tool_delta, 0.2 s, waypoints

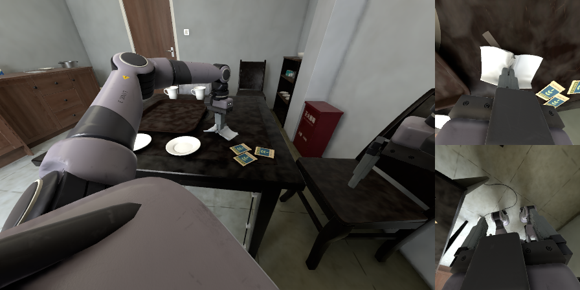R 289 204 153, 0 100 0, 62 0 -79, 94. L 10 287 584, 1 100 0, 79 -1 -62, 2. Camera 1080, 0 55 84, 100 0 0

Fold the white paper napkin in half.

R500500500 L500500435499500499501
